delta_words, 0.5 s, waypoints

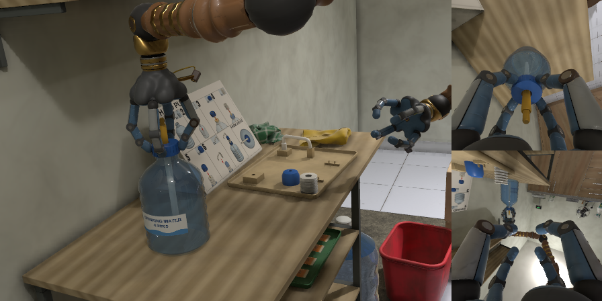R 419 451 1397, -77 -3 -63, 51 -62 -59, 60, tips 0 -40 179, 40 0 179, 0 39 179, -40 0 179. L -179 355 1128, -1 100 0, 99 1 -11, 58, tips 0 38 178, 39 0 179, -1 -39 178, -39 0 179. Camera 615, -3 32 95, 99 10 0

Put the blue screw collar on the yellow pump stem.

R right 0 close 1t500500500i500501500m500500500r500500500 L down 3 near 1 cw 36 tipright 1 close 15t500487495i477500491m501520491r521501492
